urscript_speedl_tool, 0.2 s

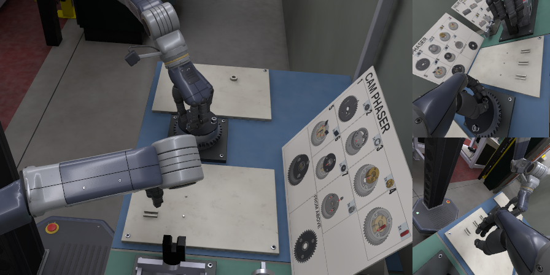R -65 688 560, 1 100 0, -28 0 96, 10, tips 15 35 125, 23 59 125, 6 60 125, -10 40 66, -21 39 60. L -9 724 816, 0 100 -1, -69 1 73, 13, tips 15 -33 125, 24 -61 126, 7 -62 126, -10 -40 66, -22 -40 59. Base. Camera 802, 3 69 73, 100 -4 0

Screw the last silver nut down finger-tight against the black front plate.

speedl(in_tool([0.000, 0.000, 0.000, 0.00, 0.00, 0.00]), a=5) # right
rq_move(227) # right
set_thumb([0.000, 0.000, 0.000]) # right
set_index([0.000, 0.000, 0.000]) # right
set_middle([0.000, 0.000, 0.000]) # right
set_ring([0.000, 0.000, 0.000]) # right
set_little([0.000, 0.000, 0.000]) # right
speedl(in_tool([-0.002, -0.005, -0.003, -0.01, -0.01, -2.03]), a=5) # left
rq_move(219) # left
set_thumb([0.000, 0.000, 0.000]) # left
set_index([0.000, 0.000, 0.000]) # left
set_middle([0.000, 0.000, 0.000]) # left
set_ring([0.000, 0.000, 0.000]) # left
set_little([0.000, 0.000, 0.000]) # left
set_base([0.000, 0.000, 0.00])
